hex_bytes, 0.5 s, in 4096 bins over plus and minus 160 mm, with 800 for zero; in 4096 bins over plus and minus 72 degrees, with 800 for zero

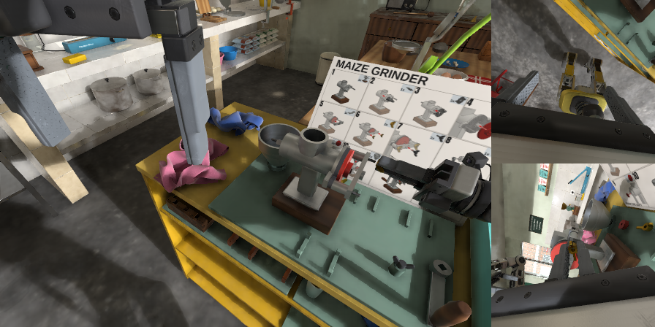R 274 307 335, -81 0 59, 29 87 40, 15. L -95 101 143, 0 100 0, 98 0 -18, 110. Base. Camera 469, 0 67 74, 100 0 0

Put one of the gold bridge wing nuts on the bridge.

7FE801829800800800FF0800800800800800800000800800800
